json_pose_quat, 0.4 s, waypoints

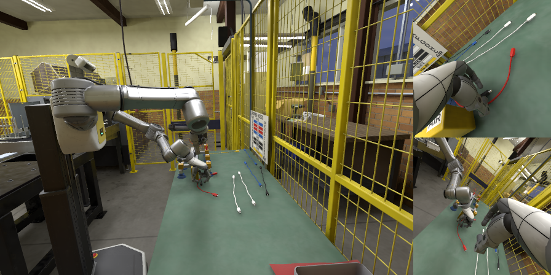R 550 -451 1127, 11 28 -96, 34 89 30, 12, tips 16 31 122, 18 71 124, 7 47 80, -11 43 72. L 620 -220 867, 0 0 -100, -96 29 0, 12, tips 16 -30 123, 18 -71 124, 7 -47 80, -11 -44 71. Base. Camera 330 -1264 1369, 30 93 -22, 95 -31 -4
{"right": {"position": [0.550, -0.451, 1.127], "rotation": [0.027, 0.181, 0.972, 0.147], "gripper": 0.012, "thumb": [0.016, 0.031, 0.122], "index": [0.018, 0.071, 0.124], "middle": [0.007, 0.047, 0.080], "ring": [-0.011, 0.043, 0.072]}, "left": {"position": [0.620, -0.220, 0.867], "rotation": [0.002, 0.597, -0.803, -0.002], "gripper": 0.012, "thumb": [0.016, -0.030, 0.123], "index": [0.018, -0.071, 0.124], "middle": [0.007, -0.047, 0.080], "ring": [-0.011, -0.044, 0.071]}, "base": [0.000, 0.000, 0.000]}

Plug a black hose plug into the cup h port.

{"right": {"position": [0.549, -0.451, 1.127], "thumb": [0.016, 0.030, 0.122], "ring": [-0.011, 0.044, 0.071]}, "left": {"position": [0.620, -0.220, 0.849], "rotation": [0.001, 0.596, -0.803, 0.001], "thumb": [0.016, -0.031, 0.122]}}
